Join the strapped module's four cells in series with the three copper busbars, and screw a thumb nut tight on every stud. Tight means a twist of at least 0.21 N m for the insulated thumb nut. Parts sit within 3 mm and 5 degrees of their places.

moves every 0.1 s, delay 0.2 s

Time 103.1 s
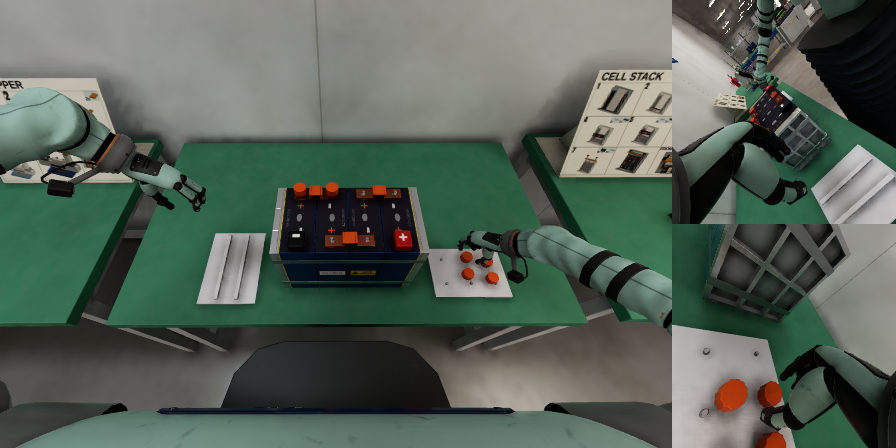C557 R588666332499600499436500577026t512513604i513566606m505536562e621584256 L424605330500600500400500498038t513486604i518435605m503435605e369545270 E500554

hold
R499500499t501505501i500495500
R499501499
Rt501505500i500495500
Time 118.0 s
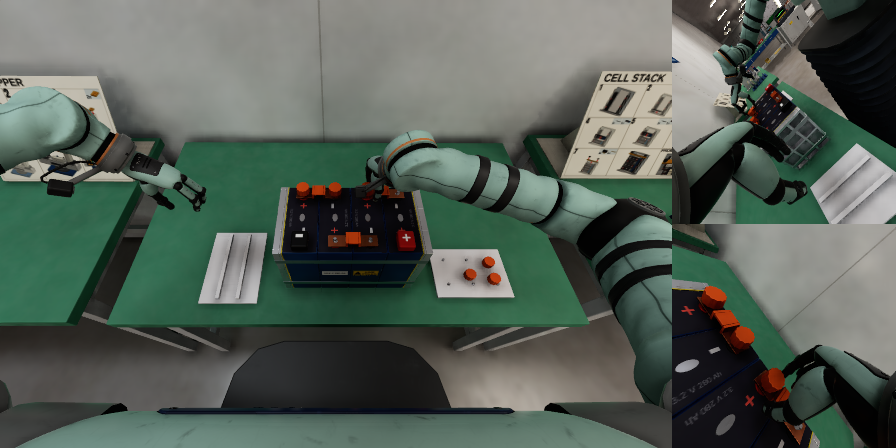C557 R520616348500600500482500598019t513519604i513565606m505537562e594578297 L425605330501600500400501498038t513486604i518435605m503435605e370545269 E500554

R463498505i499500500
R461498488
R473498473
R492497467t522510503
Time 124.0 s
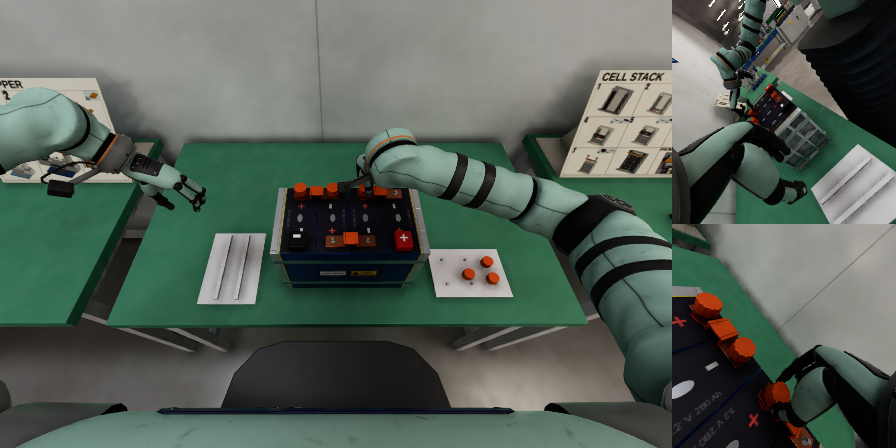C557 R513617349499600499486500599011t505522603i515554605m505537553e586580300 L424605330500600500400500498038t513486604i518435605m503435605e369545269 E500554

hold
Rt514529488i502476489
R500498498t508512498i500489497
R500497498t500499500i499500500
Ri499501500
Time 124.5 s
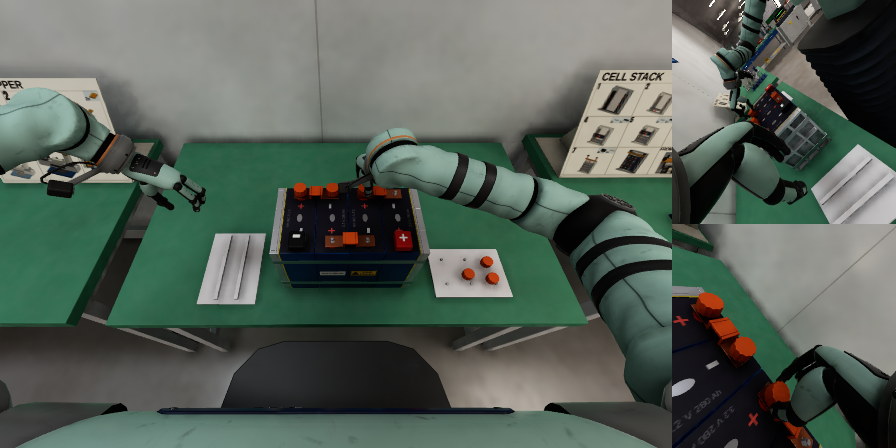C557 R513617349499600500485500599011t506522603i515555605m505538552e586580299 L424605330500600500400500498038t513486604i518435605m503435605e369545269 E500554

R501497499t500498500i500501500
R504488497500499500500t501498500i501501500
R509478495500497500500t501495500i500504500m500500501
R522478490500494500500t504491500i499510500m500499504
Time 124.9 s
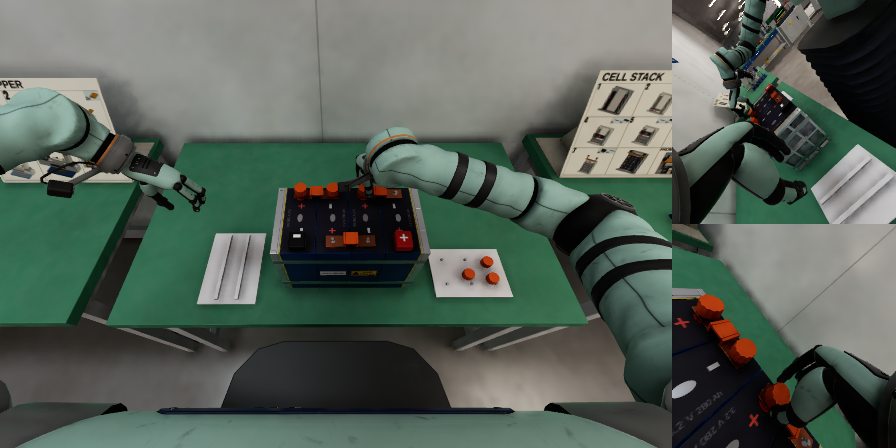C557 R513616349499600499485501599015t505520604i515557605m505538552e587580300 L424605330500600500400500498038t513486604i518435605m503435605e369545269 E500554

R537484485500490500500t505493501i498508500m500500505
R545491481500488500500t505496501i498504500m500500505
R547495479500488500500t504499501m500500505
R548499478499487500500m500499504
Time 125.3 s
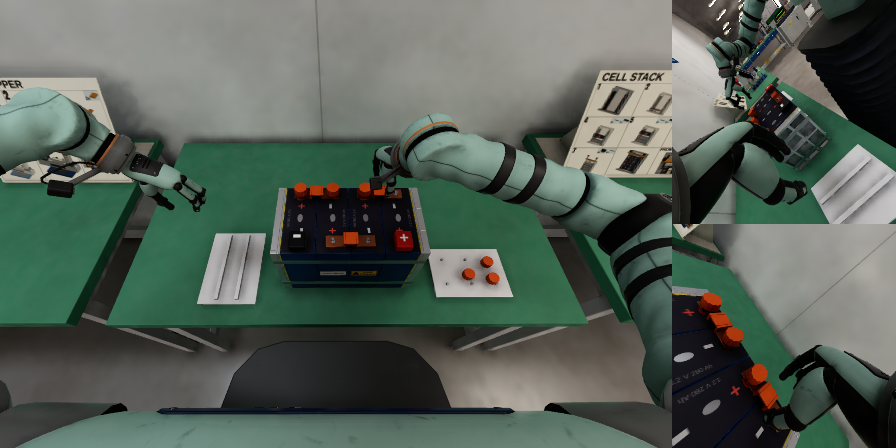C557 R524609344499600500474500597027t509512604i514566605m505537557e597575296 L424605330500600500400500498038t513486604i518435605m503435605e369545269 E500554

R549501478499487500500m500499503
R549503480499488500500t501501500m500500502
R548504481500488500500
R547507480500487500500i500501500m500500501
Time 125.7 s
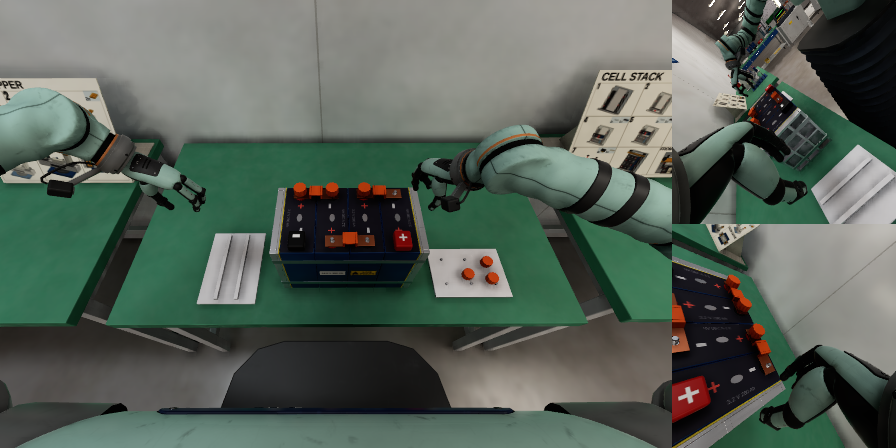C557 R545609336499600500456500590026t512512605i513566605m505536561e617568279 L424605330500600500400500498038t513486604i518435605m503435605e369545269 E500554

R547510479499487499500
R545516479499490500500
R541522481500493500500
R536530485500496499500
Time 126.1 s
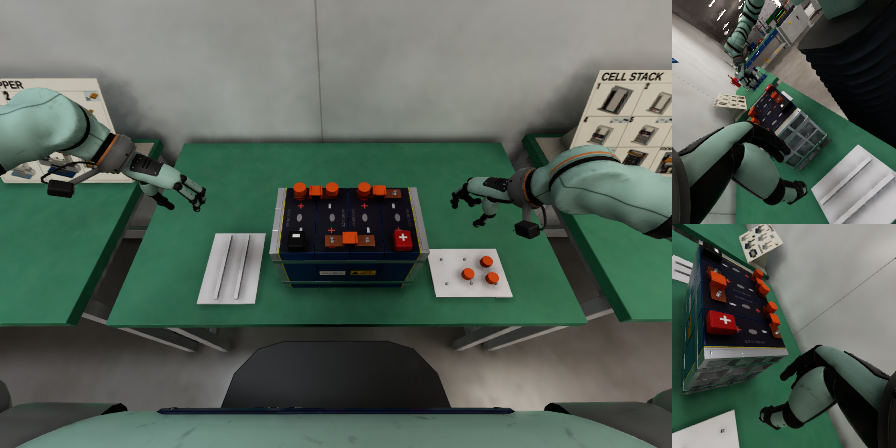C557 R563612328500600500442500581026t513512605i513566605m505537562e629557259 L424605330500600500400500498038t513486604i518435605m503435605e369545270 E500554

R531536488
R524541490500499500500
R517544492
R510546493
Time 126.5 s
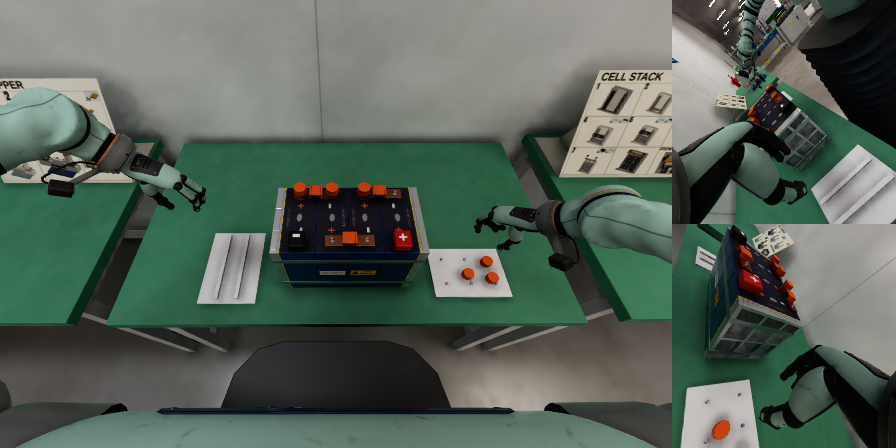C557 R579625322500600499436500577026t513512605i513566605m505537562e632552249 L424605330500600500400500498038t513486604i518435605m503435605e369545270 E500554

R506546494
R503540497
R501532499
R500519499
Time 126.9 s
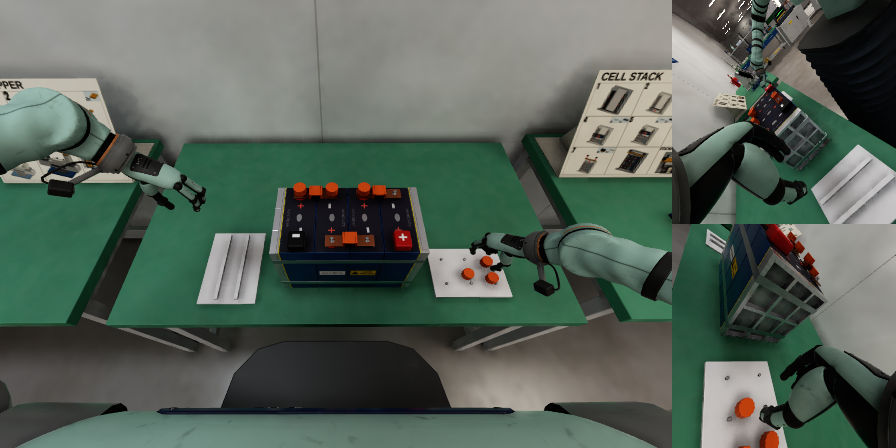C557 R585648319499600499436500577026t513512605i513566605m505537562e630564248 L424605330500600500400500498038t513486604i518435605m503435605e368545270 E500554

hold
hold
hold
R501511501
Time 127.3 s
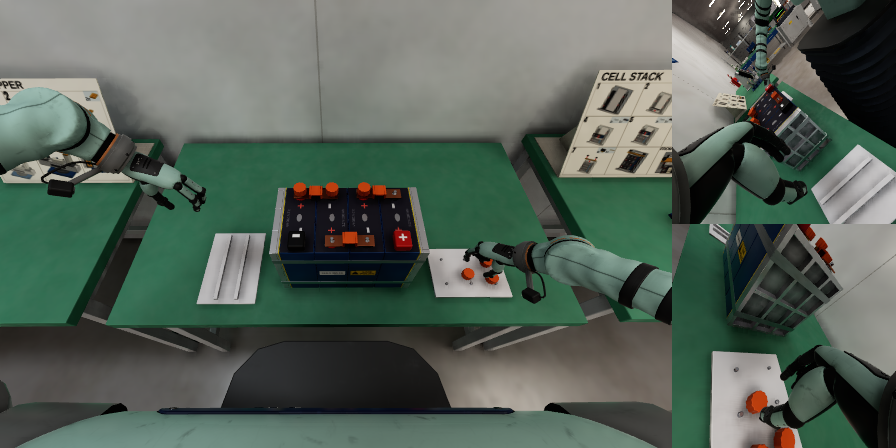C557 R585655319500600500436500577026t513512605i513566605m505537562e628572248 L424605330500600500400500498038t513486604i518435605m503435605e369545270 E500554

R501524503
R501526503
R501521501
R500511499
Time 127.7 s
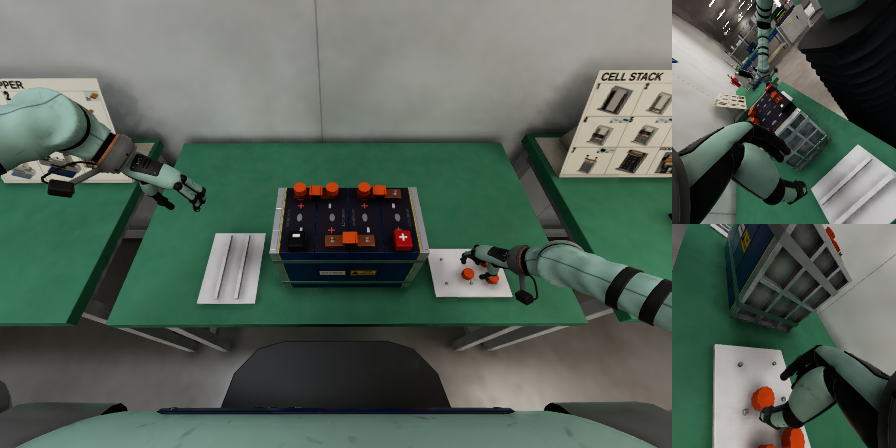C557 R585662320499600499436500577026t513512605i513566605m505537562e627576249 L424605330500600500400500498038t513486604i518435605m503435605e369545270 E500554

R500503498
hold
hold
R500499500t500503500i500497500
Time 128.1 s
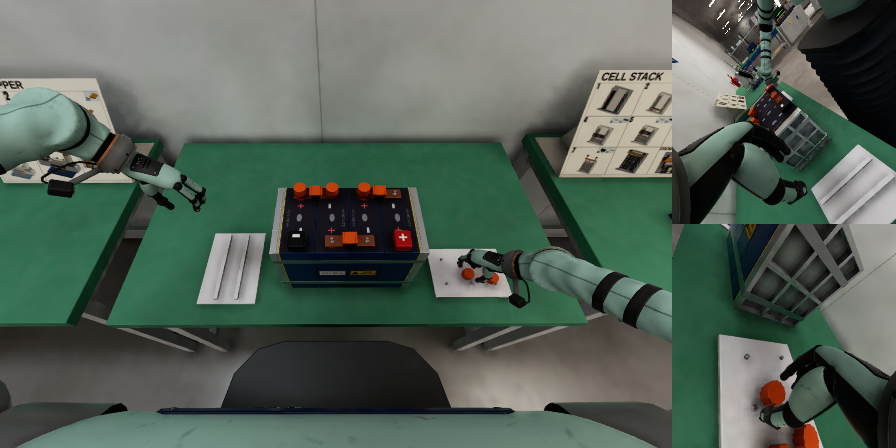C557 R585667320500600500436500577026t513512605i513566605m505537562e624580250 L424605330500600500400500498038t513486604i518435605m503435605e369545270 E500554

R500500500t500505500i500495500
R500500499t500505500i500495500
R500500499t500505500i500495500
R499500499t500505500i500495500
R499500499t500505500i500495500
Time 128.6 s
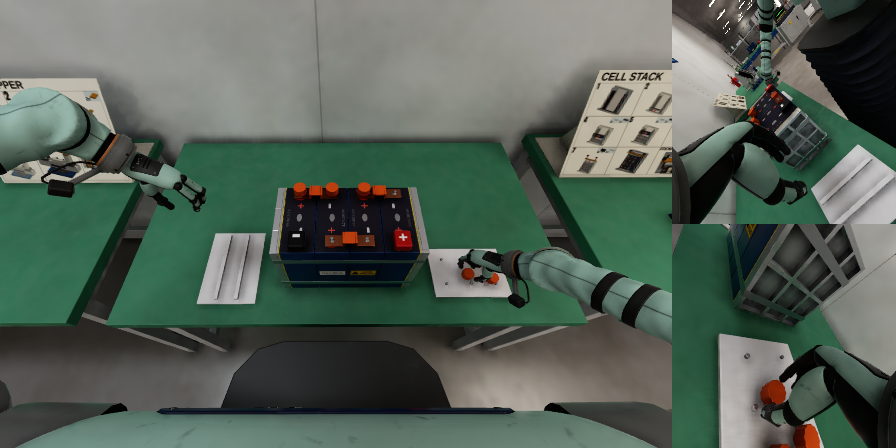C557 R585668320500600500436500577021t513516605i513562605m505537562e624581250 L424605330500600500400500498038t513486604i518435605m503435605e369545270 E500554

Rt500505500i500495500
Rt500503499i500497499
Rt501509498i501491498m500500498
Rt501515496i502485496m500500497
R500497499t501517495i502484495
R500485499t501511497i502490497m500500497
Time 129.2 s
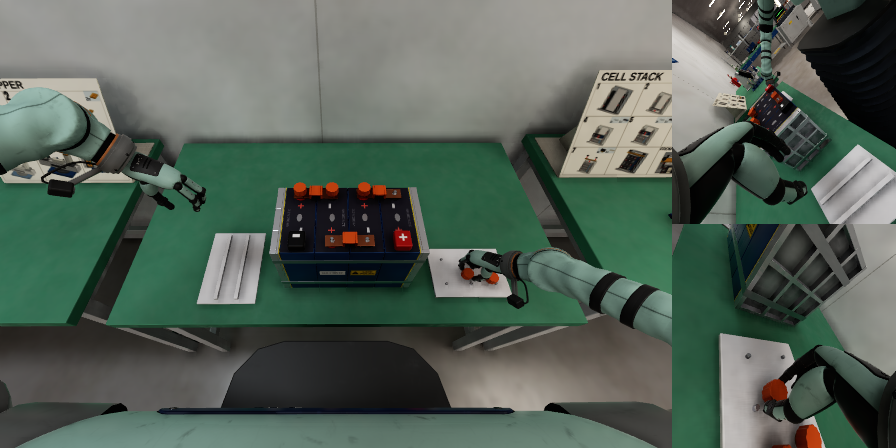C557 R585668320500600500436500577014t513521605i513558605m505537562e624581250 L424605330500600500400500498038t513486604i518435605m503435605e369545270 E500554

R499471499t501506499i501494499m500500497
R498460498t500507498i501493498
R499453498t501509498i501491498m500500497
R499448499t500511497i501489497
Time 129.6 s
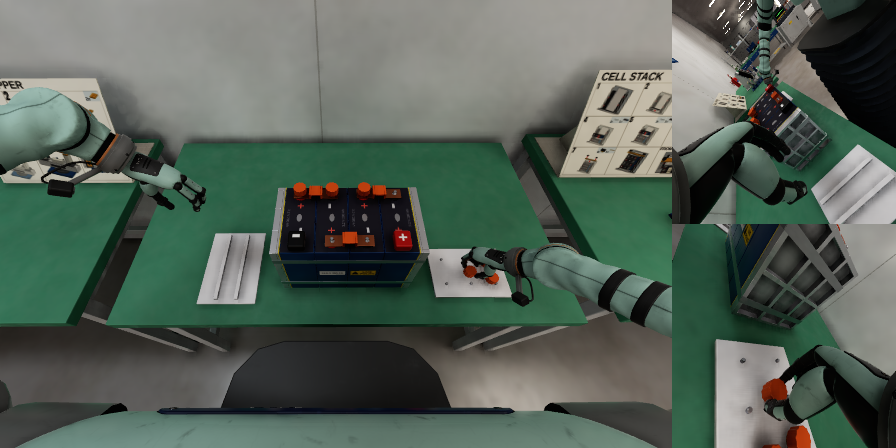C557 R585662320500600500436500577013t513521604i513557605m505537558e626577249 L424605330500600500400500498038t513486604i518435605m503435605e369545270 E500554

R499445500t501513497i502488497m500500497
R497447501499499500500t501514496i502486496
R493449502500498500500t501516496i502485496m500501498
R487452506500498501500t502515496
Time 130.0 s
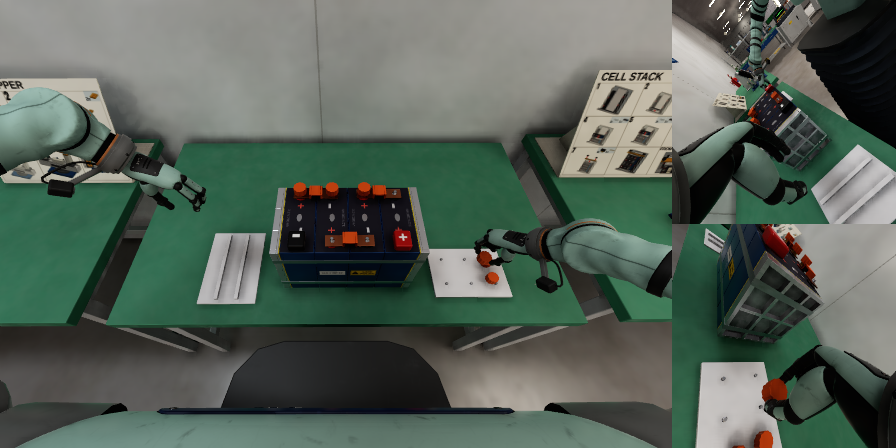C557 R585640320500600500436500577013t513521604i513557605m506537555e631560248 L424605330500600500400500498038t513486604i518435605m503435605e369545270 E500554

R482455511m500501499
R475459516500498501500i502485495
R469465519t501510497i502490497
R463474521500498500500t500506499i501494499
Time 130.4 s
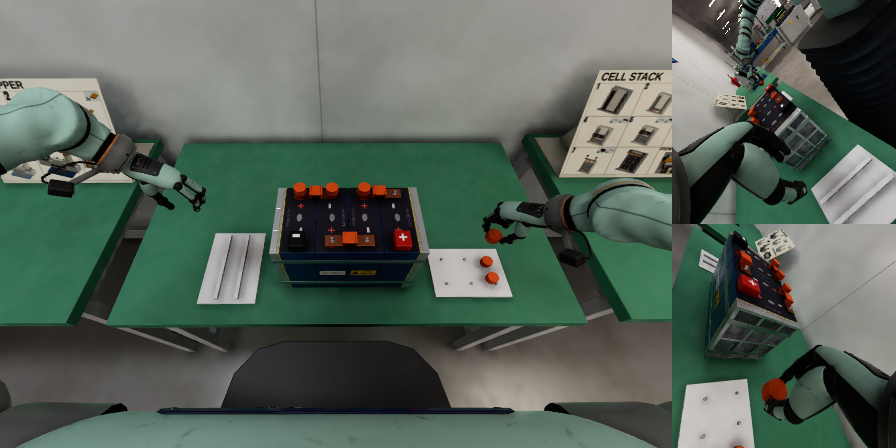C557 R580620323500600500434500575013t513522604i513557605m506538553e631548250 L424605330500600500400500498038t513486604i518435605m503435605e369545270 E500554

R459482522500498500500
R457490523
R457495522500499501500i501492498
R457497522500498500500t501509498i501491498
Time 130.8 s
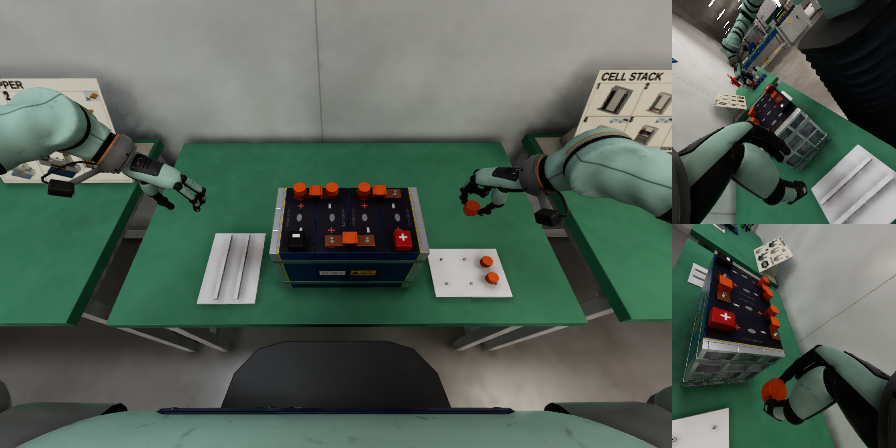C557 R564608332500600499432501573014t513521604i513557605m506538553e628554262 L424605330500600500400500498038t513486604i518435605m503435605e369545270 E500554

R457498522501498500500t501511497i501489497
R458499522t501513497i501488497
R462502521501499500500t501514496i502487496
R472511514t501515496i502485496
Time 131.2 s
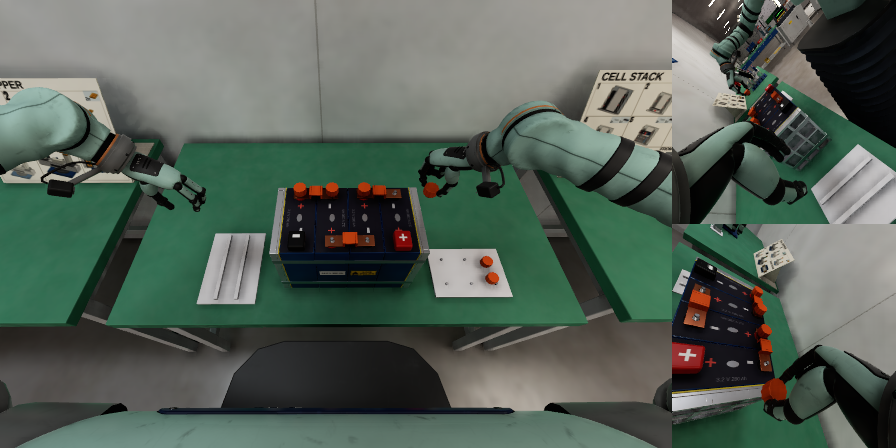C557 R545607343500600499430501572013t513521604i513557605m506538553e617564280 L424605330500600500400500498038t513486604i518435605m503435605e369545269 E500554

R484517507
R494512502501500501500
Rt501512497i502487496
Rt500507498i501492498
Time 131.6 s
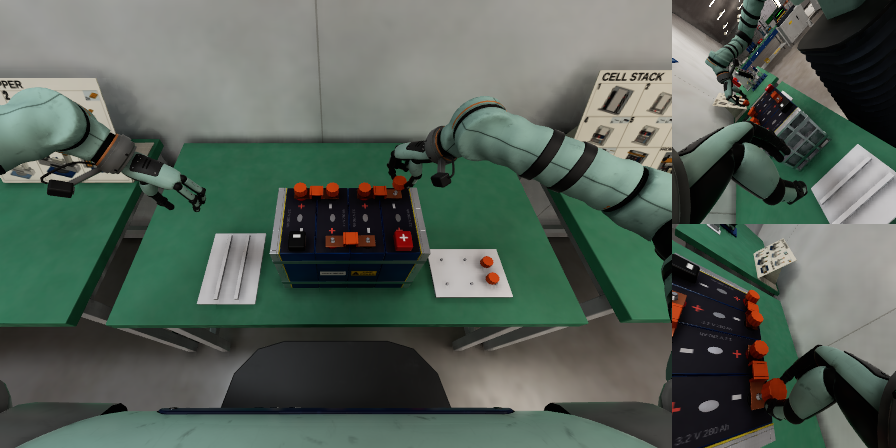C557 R533612349501600499430501571013t513522604i512557605m506538553e607569290 L424606330500600500400500498038t513486604i518435605m503435605e369545269 E500554

R501499499t500506499i501494499
hold
R500499499
hold
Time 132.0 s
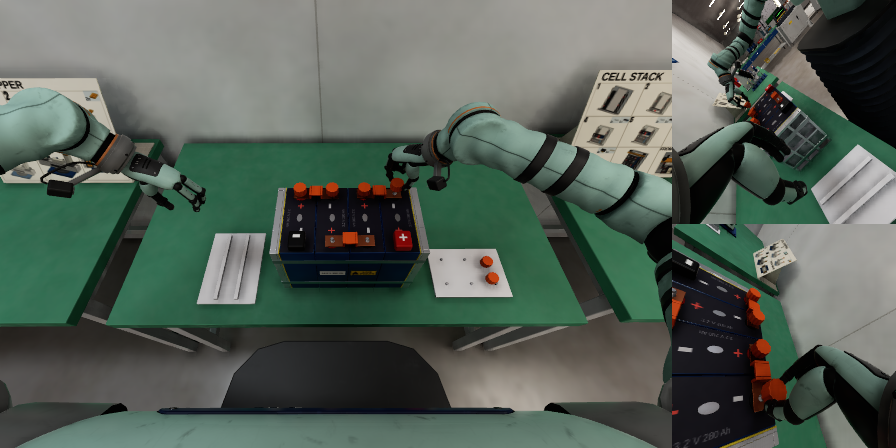C557 R532613350500600499430500571014t513521604i512557605m506538553e607571290 L424605330500600500400500498038t513486604i518435605m503435605e369545269 E500554

R501499499
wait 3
R502501497
R503504497
R502505500
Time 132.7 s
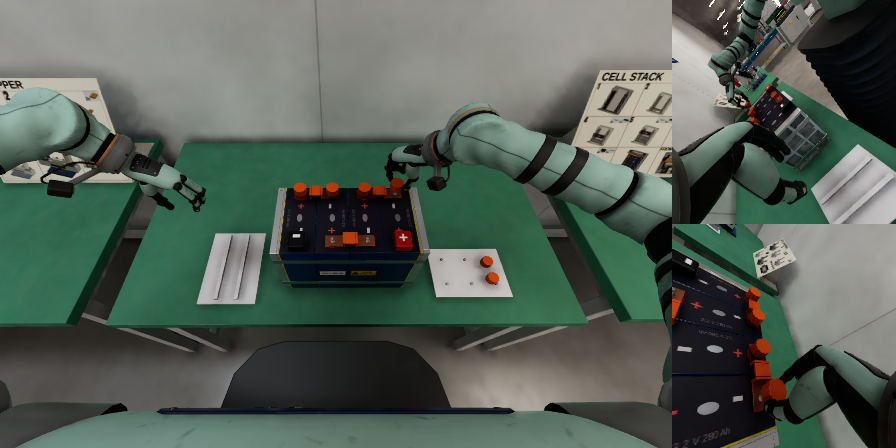C557 R532613350500600500430500571014t513521604i512557606m506538553e607571290 L424605330500600500400500498038t513486604i518435605m503435605e369545269 E500554

R501504502
R500502501
R500501499500502500500
R501501499500510500500t500509498i502492498
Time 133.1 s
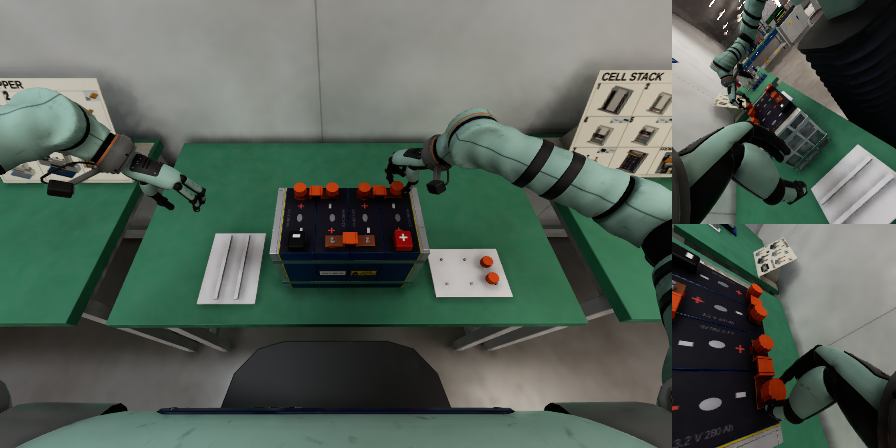C557 R533616350500600499430500571014t513521605i512557605m506538553e607572289 L424605330500600500400500498038t513486604i518435605m503435605e369545269 E500554

R501501500500520500500t500510497i502490497
R501500499500526500500t501512497i502489497
R501500499500529500500t501514496i501488496
R501499499500529500500t502515496i501487496
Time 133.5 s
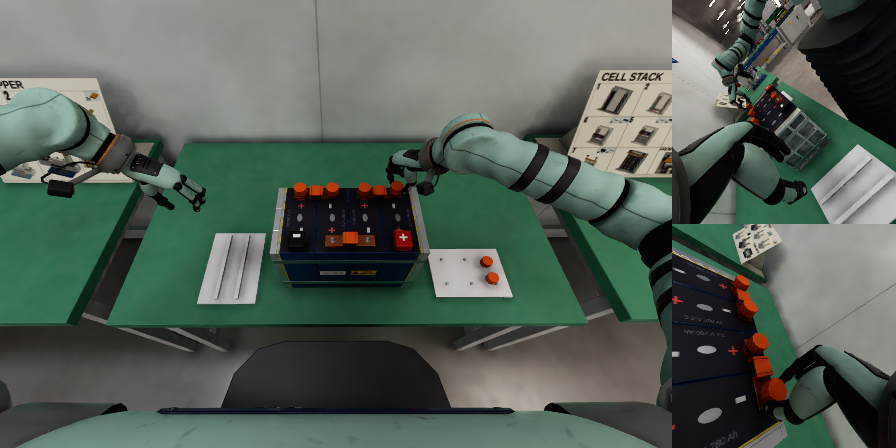C557 R533616350500600499446500584013t512521604i514556605m506538553e606573289 L424605330500600500400500498038t513486604i518435605m503435605e369545270 E500554

R501499498501525500500t503516496i501486496
R500499499501515499500
R500499499
R501499499500501500500
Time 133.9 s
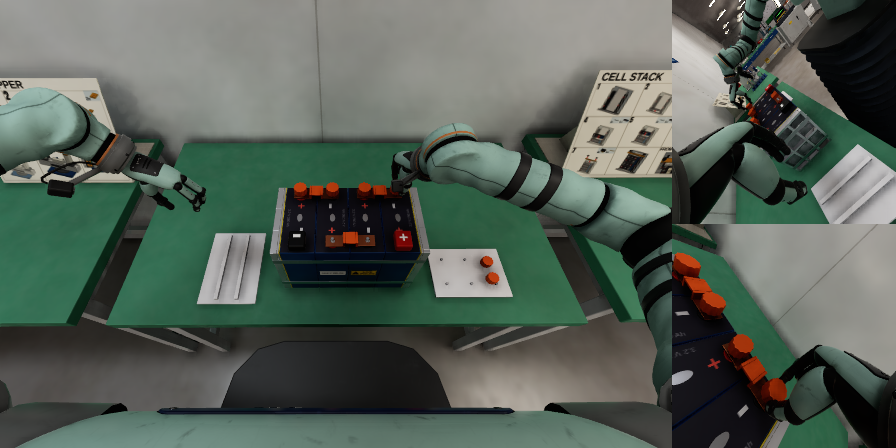C557 R532616350499600500481500598013t511521604i513556605m506538553e603575291 L424605330500600500400500498038t513486604i518435605m503435605e369545269 E500554

Rt503514497i502489497
Rt502508498i501493498
R499500498t500503499i500498499
R498500499t499500500i499500500
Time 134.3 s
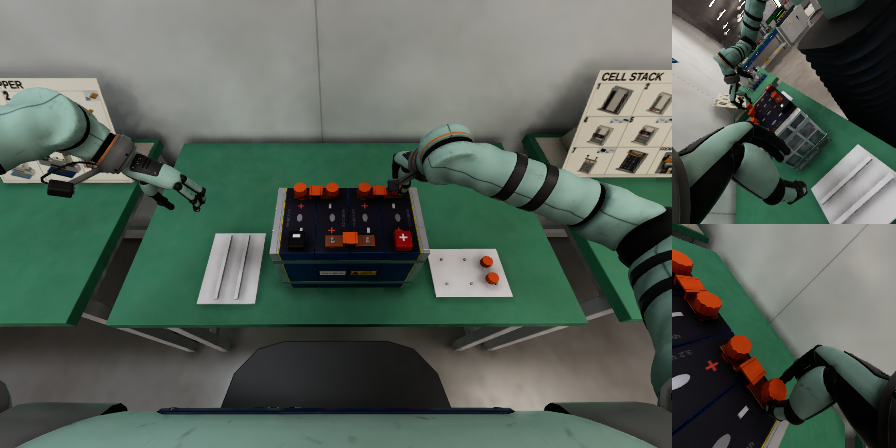C557 R532616350500600500483500599013t512521604i513556605m506538553e602576292 L424605330500600500400500498038t513486604i518435605m503435605e369545269 E500554

R494500505t500499500i500501500
R489500510t501498500i500501500
R483499506t502501500i500503500
R481499497t503506500i500502500
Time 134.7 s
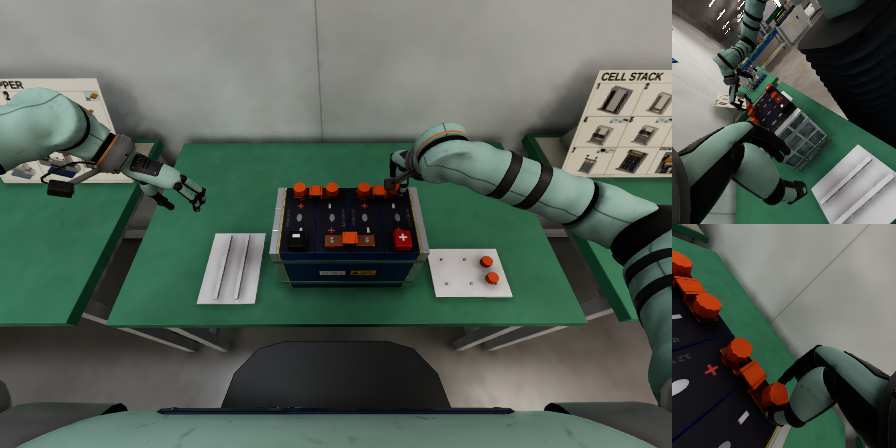C557 R530616351500600500483500599020t508514605i512557605m506538553e601576293 L424605330500600500400500498038t513486604i518435605m503435605e368545270 E500554

R489500484t503508499
R502500474t502503499i500501500m500499503
R522499479t501501500m500499506
R538498491m500499506
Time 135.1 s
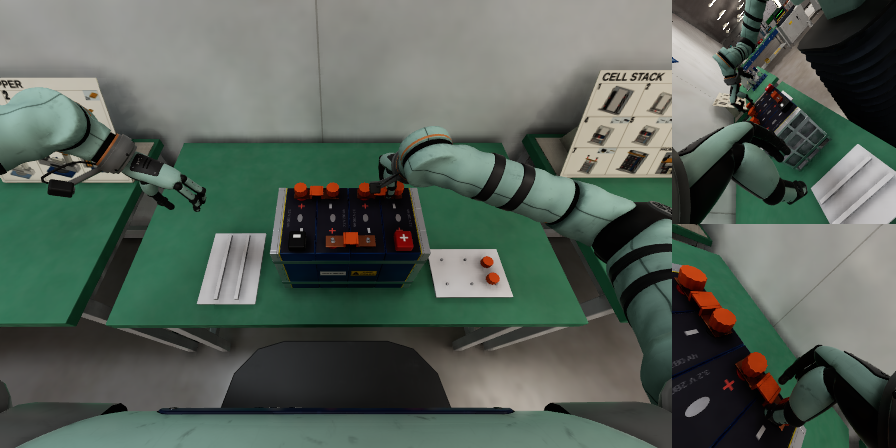C557 R525617347500600500483500599018t511518604i512560605m506538553e597577294 L424606330500600499400500498038t513486604i518435605m503435605e369545269 E500554

R537497508i501491500
R528498523i499483499
R503498526i500489499m500500501
R479500521t501500500i500499500m500500502
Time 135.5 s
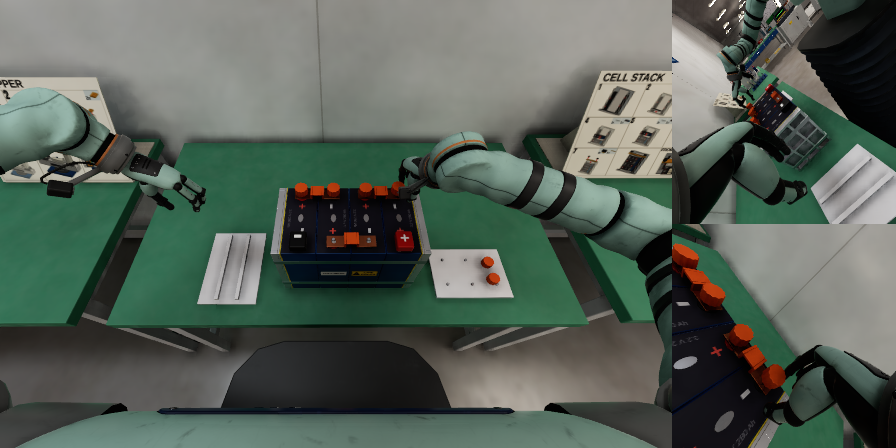C557 R538616348500600500483500599019t512518604i513563606m506537559e607575288 L424605330500600500400500498038t513486604i518435605m503435605e369545269 E500554

R465500506
R463498490m500500502
R474497475t512506501i500501500
R493496469t516514501
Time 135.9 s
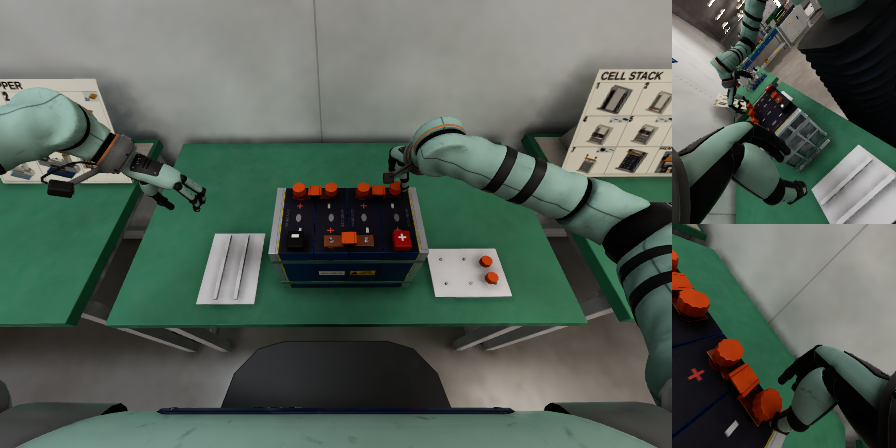C557 R529617354500600499483501599026t499509603i513559605m506536561e598576294 L424605330500600500400500498038t513486604i518435605m503435605e368545269 E500554

R519498478t505505500
R538500493t501501500
R538499511t498499500
R534500527
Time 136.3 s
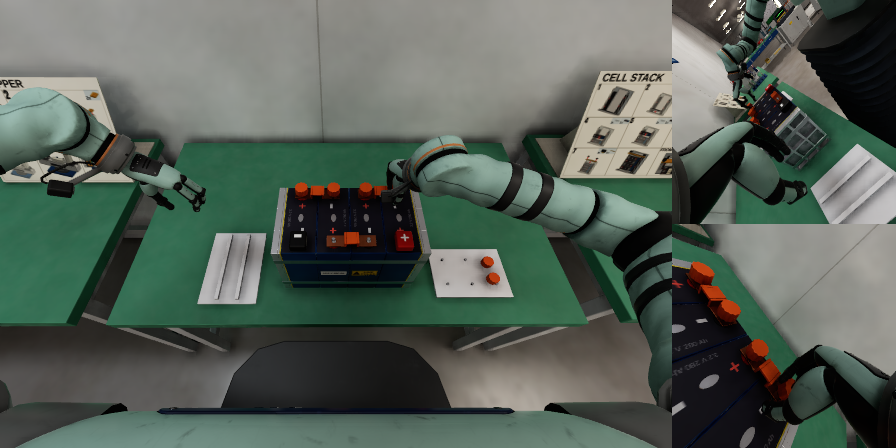C557 R530616344499600500482500598018t515519604i515563606m506536562e603577291 L424606330501600500400501498038t513486604i518435605m503435605e370545269 E500554

R509500527i498488499
R482500521i499497500
R463499504
R459498486i500501500m500500501
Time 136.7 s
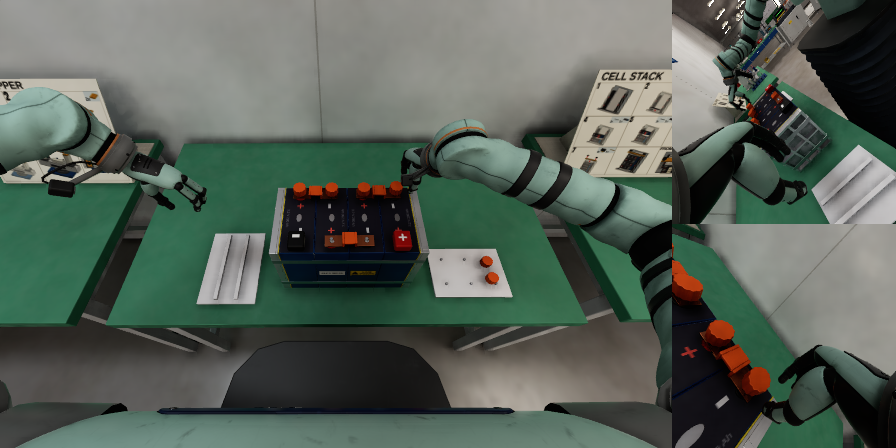C557 R536617354499600499483501599017t513518604i513560605m506536562e604575290 L424605330500600500400500498038t513486604i518435605m503435605e368545270 E500554

R472497473
R491496470t516511502
R518498479t507505500
R537500491t502502500
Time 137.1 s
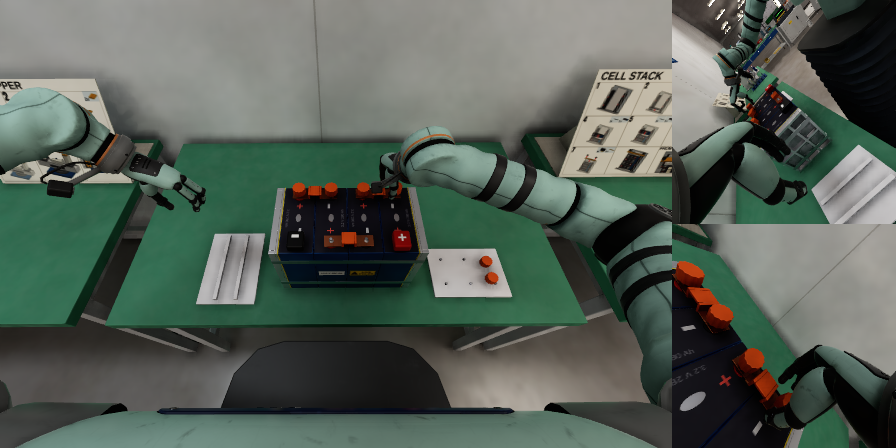C557 R525617348500600500483500599020t510515605i513560605m506536562e597578294 L424605330500600500400500498038t513486604i518435605m503435605e369545269 E500554

R538500507i500491499
R529499521t499500500i498485499
R504498523i499490499
R479499519i500498500
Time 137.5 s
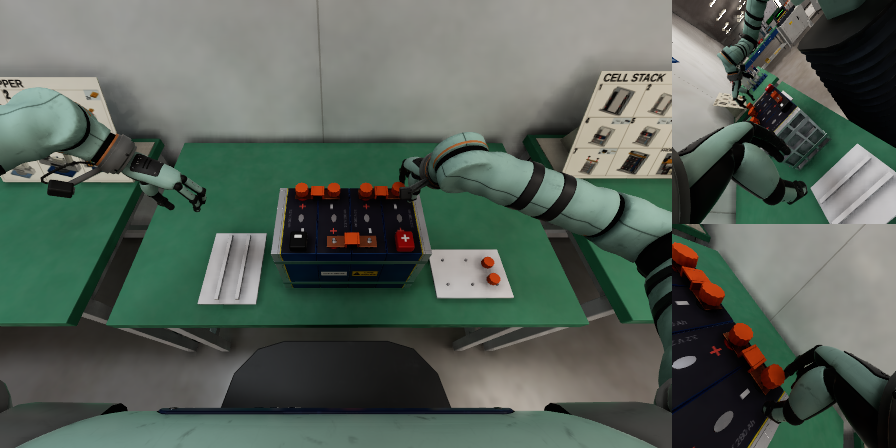C557 R537617346500600500483500599021t514518605i513567606m506536563e608576287 L425606330501600500400501498038t513486604i518435605m503435605e370545269 E500554

R464500505i500501500
R461500489i500502500
R473498475t512505501
R495497471t514511500
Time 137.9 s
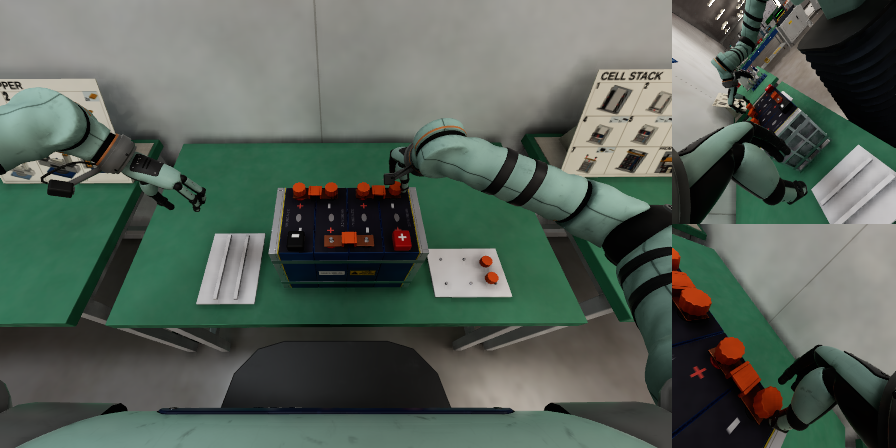C557 R529617353500600499483501599025t500510603i513559605m506536563e599577293 L424605330500600500400500498038t513486604i518435605m503435605e368545269 E500554

R521498479t504504500
R538499491t500501500
R538500508t498499500i501490499
R529500522i498483499
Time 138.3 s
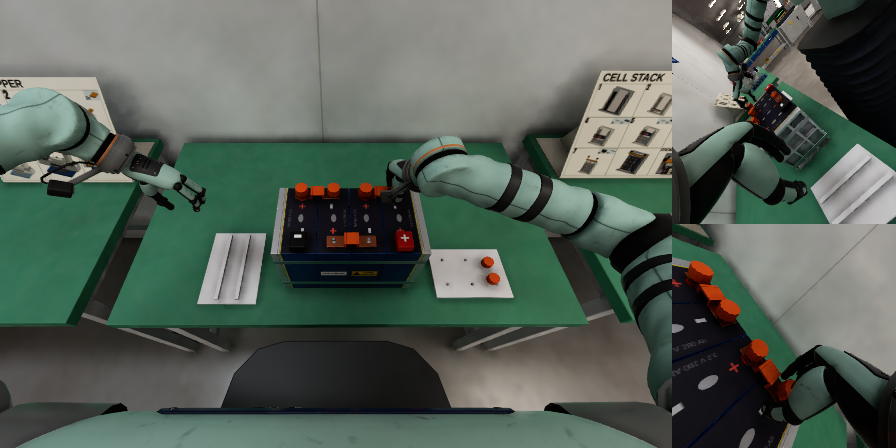C557 R531617344499600500483500599021t515519604i514569606m506536563e602578290 L424606330501600499400501498038t513486604i518435605m503435605e370545269 E500554

R502499526i500488499
R477499523i500498500
R463499506i500502500
R460498488
